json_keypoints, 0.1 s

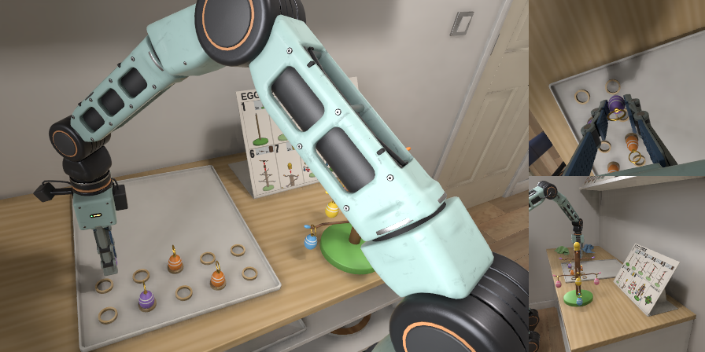R 526 284 840, 0 0 -100, 99 -10 0, 29. Base. Camera -60 279 1424, 72 -41 -57, -45 -89 7
{"arm": {"points": [526.5, 283.9, 960.1, 501.5, 286.8, 840.2, 550.6, 281.7, 840.0]}, "base": [0.0, 0.0, 0.000]}

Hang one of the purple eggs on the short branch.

{"arm": {"points": [533.5, 238.3, 975.1, 515.2, 243.0, 855.2, 551.0, 234.4, 855.0]}, "base": [-0.1, 0.0, 0.000]}
